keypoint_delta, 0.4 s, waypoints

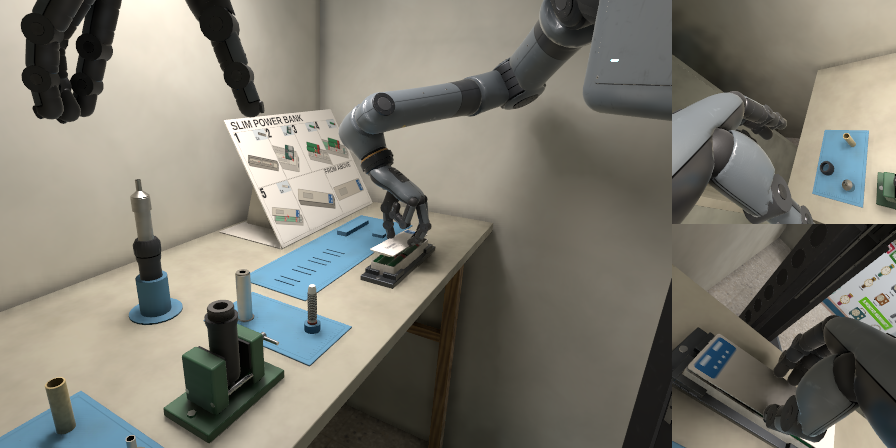R 133 295 796, -6 100 -3, 84 4 -55, 30, tips 17 25 123, 26 71 124, 6 73 124, -14 43 56. L -121 17 316, 0 100 0, 99 0 15, 96, tips 17 13 122, 29 -106 123, 6 -107 125, -18 -107 121. Base. Camera 1159, 0 33 95, 100 -1 0

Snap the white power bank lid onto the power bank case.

R501504500512501489489500507t501509498i500497500m500496499r500500500 L500500500
